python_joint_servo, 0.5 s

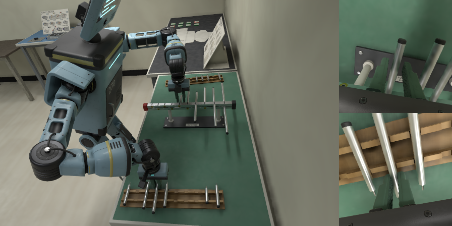R joints 72 81 -77 111 78 -72 -61, 368 -451 26, 0 1 -100, -100 -3 0, 10. L joints 106 19 -98 101 87 -82 -8, 433 33 111, 2 -1 -100, 100 0 2, 24. Torso joints 479. Base. Camera 581 -953 808, -17 77 -61, 98 12 -12
right.servo_j([1.265, 1.422, -1.345, 1.938, 1.361, -1.263, -1.067])
right.gripper.move(0.010)
left.servo_j([1.842, 0.329, -1.703, 1.762, 1.515, -1.432, -0.132])
left.gripper.move(0.024)
torso.move(0.479)
base.move(0.000, 0.000, 0.000)

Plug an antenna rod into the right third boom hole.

right.servo_j([1.332, 1.395, -1.286, 1.985, 1.401, -1.387, -1.015])
right.gripper.move(0.000)
left.servo_j([1.931, 0.372, -1.647, 1.776, 1.613, -1.499, -0.170])
